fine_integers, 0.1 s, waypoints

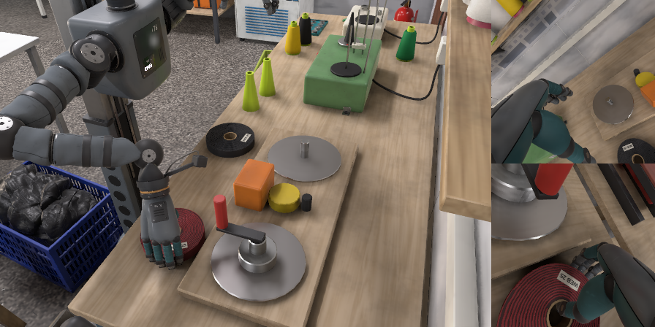R 360 -388 22, -7 11 -99, 57 -81 -13, 52, tips 16 13 125, 21 81 126, 4 81 126, -13 77 122, -27 75 109. L 381 28 412, 0 0 -100, -100 0 0, 96, tips 15 12 123, 21 -106 124, 4 -106 125, -13 -107 122, -28 -104 102. Camera 737 -835 719, -31 70 -64, 93 37 -4
35951,-38767,2166,-28758,-9053,580,5246,1591,1332,12471,2109,8068,12553,428,8087,12553,-1271,7666,12160,-2733,7523,10902,38119,2798,41164,22234,-22180,-29,9600,1503,1196,12309,2111,-10564,12424,398,-10618,12530,-1256,-10691,12154,-2816,-10435,10223

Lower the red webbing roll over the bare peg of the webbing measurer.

35974,-38635,2389,-28668,-9136,656,3817,1591,3932,11971,2109,6368,12353,428,6987,12353,-1271,7366,12160,-2725,7501,10902,38122,2838,41157,22233,-22178,-7,9600,1502,1196,12309,2112,-10563,12425,398,-10616,12531,-1257,-10692,12153,-2816,-10435,10224
